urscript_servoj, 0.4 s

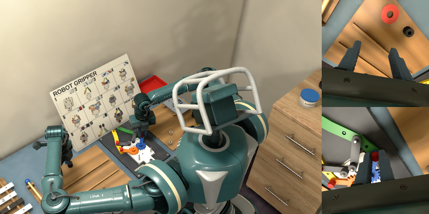R joints 84 22 -97 93 -96 81 -86, 455 -55 42, 0 0 -100, -38 -93 0, 14. L joints 84 60 -85 94 -93 90 -115, 479 337 108, 0 0 -100, 51 -86 0, 52. Torso joints 379. Base. Camera -429 694 1386, 51 -49 -71, -67 -74 3
servoj([1.4666, 0.3913, -1.7000, 1.6230, -1.6741, 1.4077, -1.5072]) # right
rq_move(222) # right
servoj([1.4592, 1.0516, -1.4771, 1.6478, -1.6241, 1.5763, -2.0142]) # left
rq_move(134) # left
set_torso([0.379])
set_base([0.000, 0.000, 0.0000])

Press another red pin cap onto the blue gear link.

servoj([1.4633, 0.3889, -1.7014, 1.6156, -1.6761, 1.4046, -1.5117]) # right
rq_move(190) # right
